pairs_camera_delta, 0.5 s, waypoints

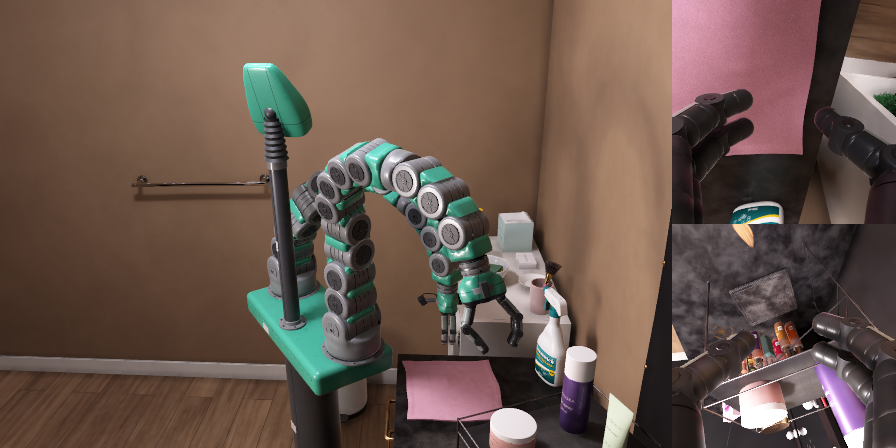R 327 239 1183, 29 96 2, 96 -29 -6, 40, tips 0 -29 146, 12 28 147, -12 28 147. L 324 322 1711, 6 92 38, 6 -38 92, 44, tips 0 31 145, 12 -30 147, -12 -30 147. Camera 1095, -6 -92 -38

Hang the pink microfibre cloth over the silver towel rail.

R: position x=-1 y=+0 z=-1 rotation rx=-0.3 ry=+0.0 rz=+0.2 grip=-1 thumb thumb_x=+0 thumb_y=+0 thumb_z=+0 index index_x=+0 index_y=-1 index_z=+0 middle middle_x=+0 middle_y=-1 middle_z=+0 | L: position x=+7 y=+100 z=+37 rotation rx=+0.0 ry=+0.5 rz=+0.1 grip=+1 thumb thumb_x=+0 thumb_y=+0 thumb_z=+1 index index_x=+0 index_y=+0 index_z=+0 middle middle_x=+0 middle_y=+0 middle_z=+0
